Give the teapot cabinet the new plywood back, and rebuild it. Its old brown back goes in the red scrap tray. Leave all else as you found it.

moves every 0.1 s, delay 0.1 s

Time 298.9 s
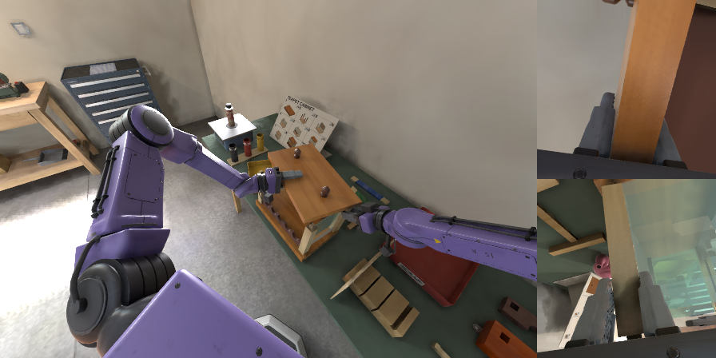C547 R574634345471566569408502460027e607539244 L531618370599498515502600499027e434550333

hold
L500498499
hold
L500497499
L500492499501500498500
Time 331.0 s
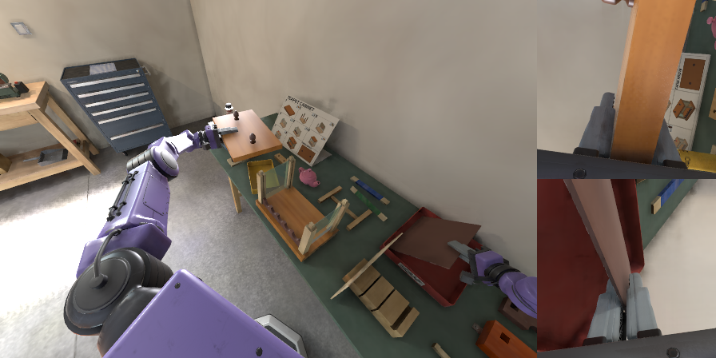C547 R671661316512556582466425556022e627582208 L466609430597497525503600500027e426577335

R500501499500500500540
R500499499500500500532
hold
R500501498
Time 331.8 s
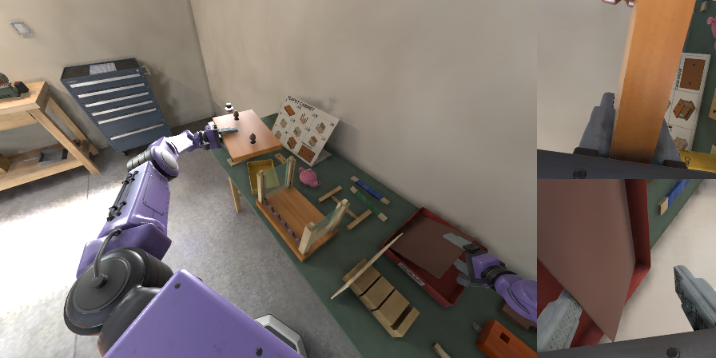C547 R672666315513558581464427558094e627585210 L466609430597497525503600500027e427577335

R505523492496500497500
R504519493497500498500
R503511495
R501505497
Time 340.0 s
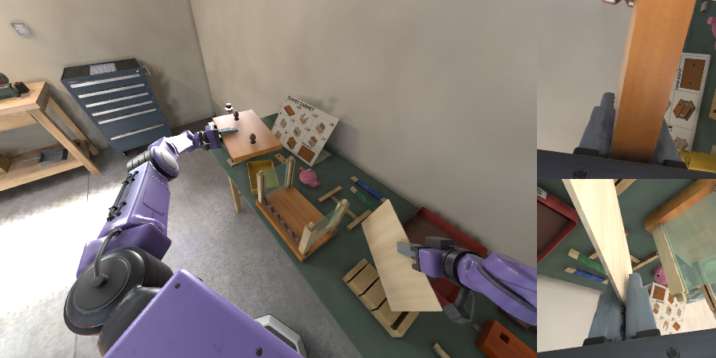C547 R597618305498576565400500497008e595512211 L466609430597497525503600500027e426577335

R507485499502479499500e469488519
R508478501501482501500e474491513
R510464507499487502500e468490512
R510453514497493503500e465491510
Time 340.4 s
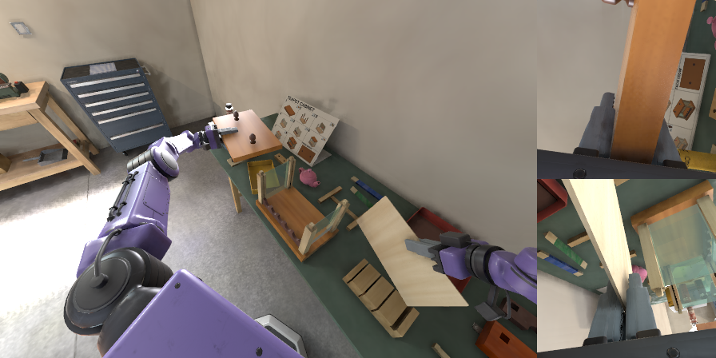C547 R599612307481574564404500472008e583506218 L466609430597497525503600500027e427577334

R506444522496498503500e464493511
R501443528495501503500e468496512
R493447535495501503500e474499516
R486453540496500502500e480503520
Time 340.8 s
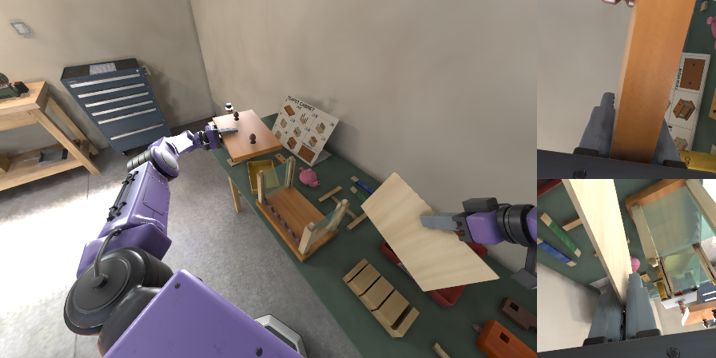C547 R601593315477577559405495469008e570503222 L466609430597497525503600500027e427577335

R478462545497498501500e483506524
R470470548498497500500e485508527
R464477549499496499500e486510529
R460482550499495498500
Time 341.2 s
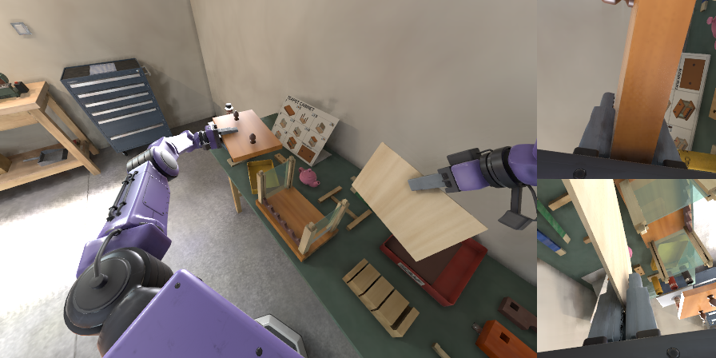C547 R592581332475580554406492467008e562505230 L466609430597497525503600500027e426577335

R458487549500494497500e497514529
R458490549500493497500e505516528
R458493549501493497500e508519529
R457494549501493497500e508523533
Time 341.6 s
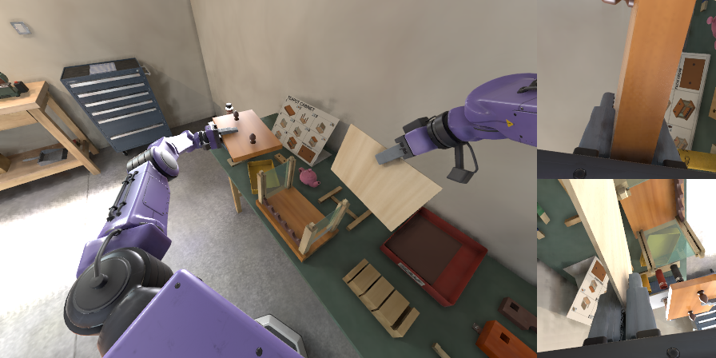C547 R577576351473582551409495460008e560510241 L466609430597497525503600500027e427577334

R455497549501493497500e508529536
R454498549502493497500e504535540
R455501545502493497500e501541540
R460503540502493497500e499546539
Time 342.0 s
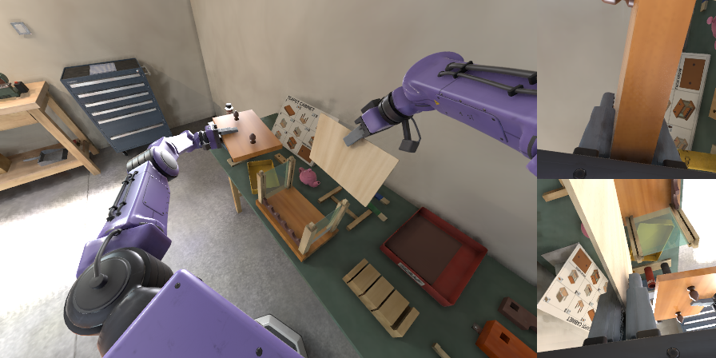C547 R559575369473583548412499452008e563520254 L466609430597497525503600500027e427577334

R471509530502495498500e499541531
R482514520502497499500e500532522
R492518509e501516512
R498518502501499500500e502506504
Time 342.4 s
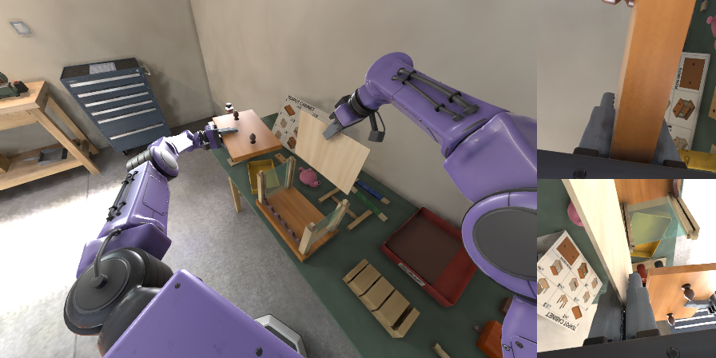C547 R549579380472584547416502446008e562535266 L466609430597497525503600500027e427577334

R501512498
hold
hold
hold
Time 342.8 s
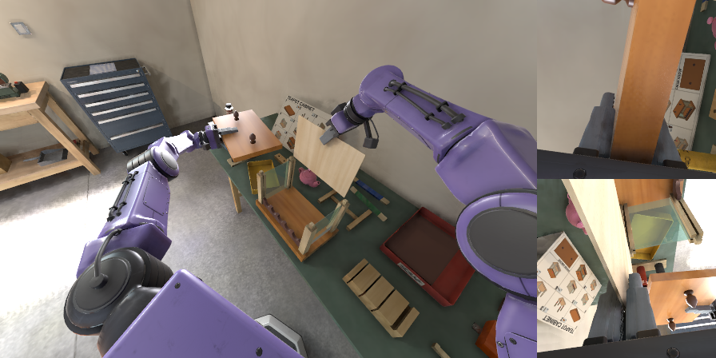C547 R548584381472583547416502446008e562537267 L466609430597497525503600500027e427577334

R500502498
R500506497500499500500
R500510497
R500511497
R500511498
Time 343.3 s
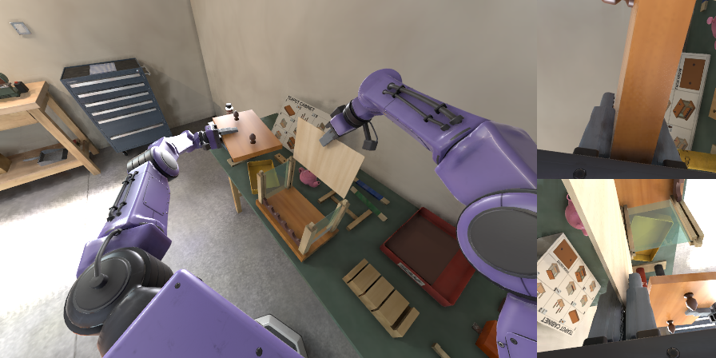C547 R548586381471584547416502445008e563537267 L466609430597497525503600500027e427577334

R501510498
R501509499
R500508499e506503500
R500506498e505502500
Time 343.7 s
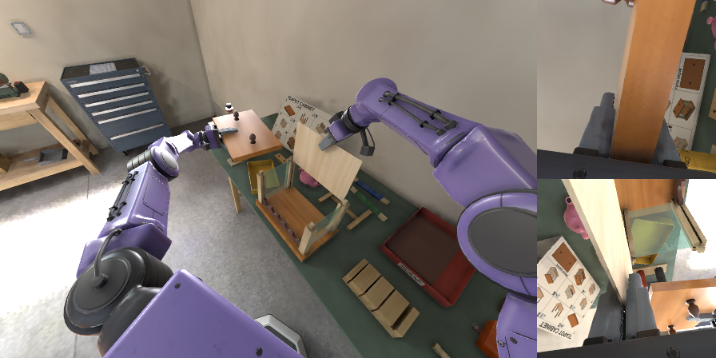C547 R548591381471584547416502445008e563537267 L466609430597497525503600500027e427577334

R501503498
R501501498
hold
hold
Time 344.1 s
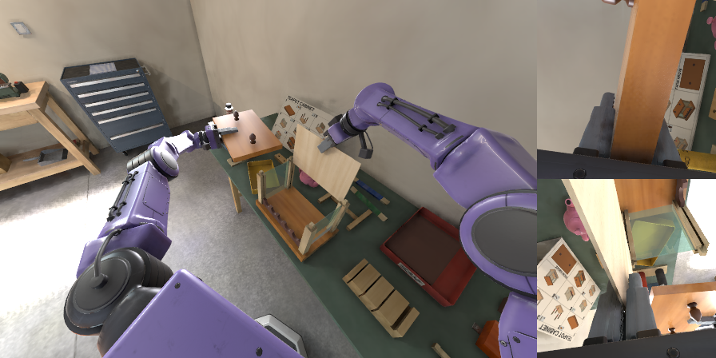C547 R548592381471584547416502445008e564538267 L466609430597497525503600500027e426577334

hold
R500512498
R500525499
R500538498
R500541499
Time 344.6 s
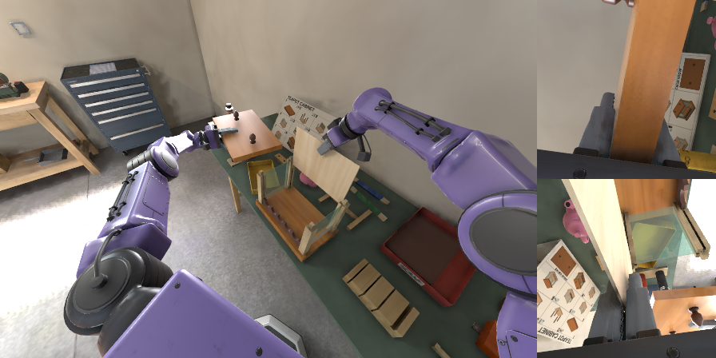C547 R548598381471584547416502445008e565540268 L466609430597497525503600500027e427577335

R500544498
R501543498
R501544497
R501543498
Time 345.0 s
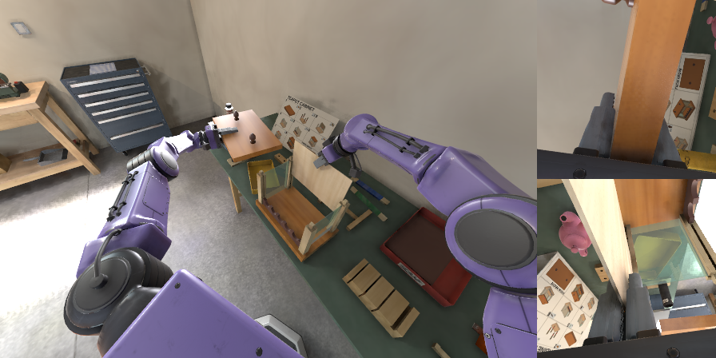C547 R548612381471584547416502445008e566543270 L466609430597497525503600500027e427577334

R500543498
R500540499
R500534499e505520504
R501526498
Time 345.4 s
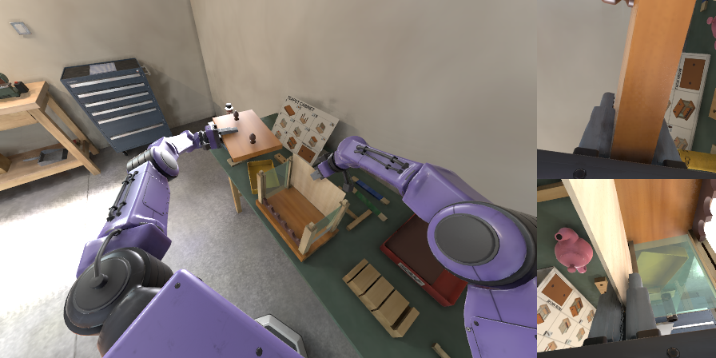C547 R548628381471584547416502445008e566551272 L466609430597497525503600500027e427577334

R501518498
R500513498
R500508498
hold
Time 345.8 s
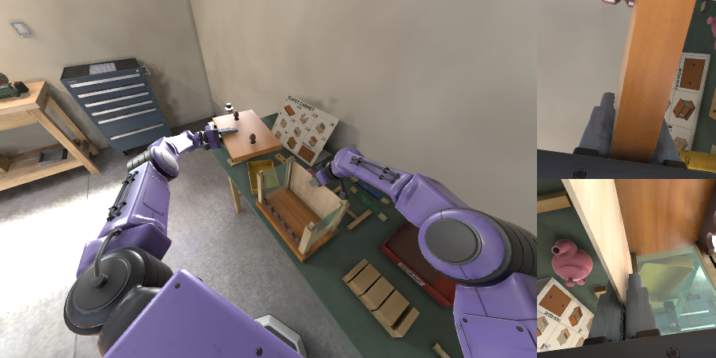C547 R548637381471584547416502445008e567556274 L466609430597497525503600500027e426577334

hold
hold
hold
R500501498500500500532
R500500498
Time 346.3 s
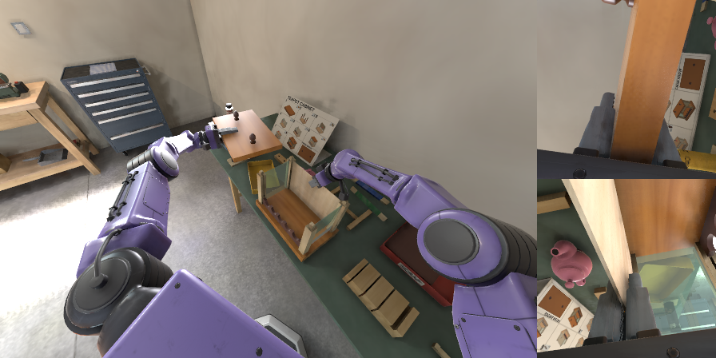C547 R548637381471583547416502445008e568557274 L466609430597497525503600500027e427577335

hold
hold
R501491499 L505497493
R501480499 L514497483501499498500
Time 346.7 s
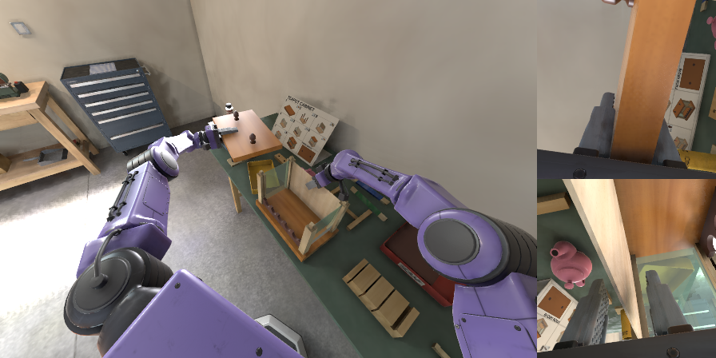C547 R548638381471583547416502445040e568556274 L466609430597497525503600500027e427577334

R502466497 L526496470501498498500e481450490
R504456493 L536495456500498499500
R509454485 L541495448500499499500
R517462474 L543495444500499499500
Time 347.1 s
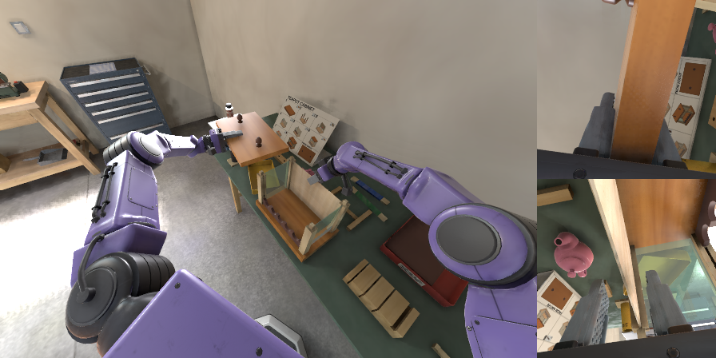C547 R549628380471583547416502445040e568550272 L473610422596497529503600500027e421563331

R524473464 L543496445501499498500e488469484
R530483456 L543498446501499498500e492476487
R533488451 L543499448501499498500
R534490449 L544498448500499498500
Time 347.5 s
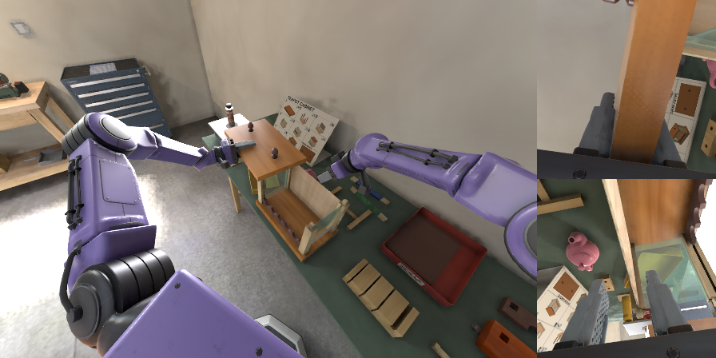C547 R556617370471583548416503446040e575535263 L488609404594497533503600500027e416550326

R534491448 L543497448500498498500
R534491447 L542497447500498498500e500493497
R534491448 L540498448501498499500e503495500
R533491449 L541499449501498499500
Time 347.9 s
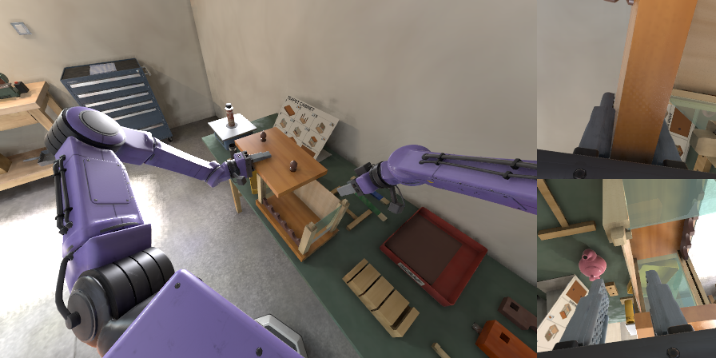C547 R570613350471583548416503445040e588522245 L505610383593497537503600500027e415546324

R532492451 L539499452
R529493455 L535498456500499498500
R525495462 L528498464500499498500
R520497471 L520500473
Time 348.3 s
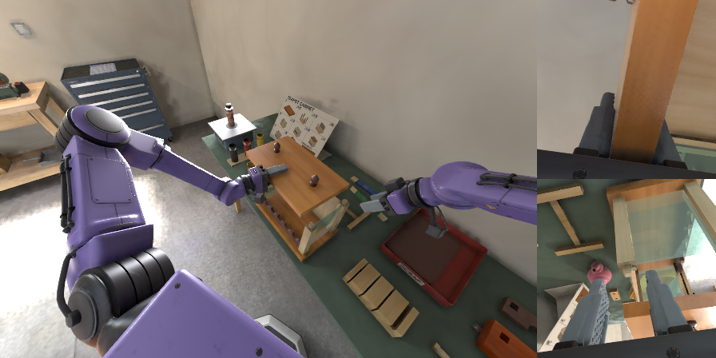C547 R579610335471583548416502445040e593518233 L517610369592497540503600500027e416547326

R513498481 L512504483
R507499491 L506507491
L502510497501500499500
R500500499 L500510499
